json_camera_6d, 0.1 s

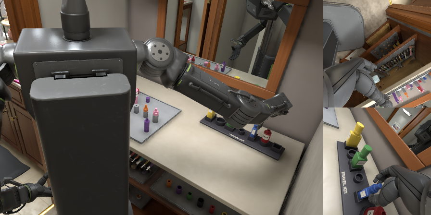R 431 76 1213, -8 83 55, 0 -55 83, 29, tips 12 18 104, 20 60 105, 5 60 105, -9 34 54, -18 32 49. L -389 253 1017, 54 -61 58, -15 -75 -65, 81, tips 13 10 103, 18 -89 104, 3 -90 105, -11 -90 102, -24 -88 86. Base. Camera 1621, 8 -83 -56
{"right": {"position": [0.431, 0.076, 1.213], "rotation": [-0.997, -0.066, -0.044, 0.000, -0.553, 0.833], "gripper": 0.029, "thumb": [0.012, 0.018, 0.104], "index": [0.020, 0.060, 0.105], "middle": [0.005, 0.060, 0.105], "ring": [-0.009, 0.034, 0.054], "little": [-0.018, 0.032, 0.049]}, "left": {"position": [-0.389, 0.253, 1.017], "rotation": [-0.831, -0.262, 0.491, -0.147, -0.747, -0.648], "gripper": 0.081, "thumb": [0.013, 0.010, 0.103], "index": [0.018, -0.089, 0.104], "middle": [0.003, -0.090, 0.105], "ring": [-0.011, -0.090, 0.102], "little": [-0.024, -0.088, 0.086]}, "base": [0.000, 0.000, 0.000]}

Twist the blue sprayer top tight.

{"right": {"position": [0.431, 0.076, 1.213], "rotation": [-0.997, -0.062, -0.048, -0.006, -0.553, 0.833], "gripper": 0.029, "thumb": [0.012, 0.017, 0.104], "index": [0.020, 0.060, 0.105], "middle": [0.005, 0.060, 0.105], "ring": [-0.009, 0.034, 0.054], "little": [-0.017, 0.032, 0.049]}, "left": {"position": [-0.389, 0.253, 1.017], "rotation": [-0.831, -0.262, 0.491, -0.147, -0.747, -0.648], "gripper": 0.081, "thumb": [0.013, 0.010, 0.103], "index": [0.018, -0.089, 0.104], "middle": [0.003, -0.090, 0.105], "ring": [-0.011, -0.090, 0.102], "little": [-0.024, -0.088, 0.086]}, "base": [0.000, 0.000, 0.000]}
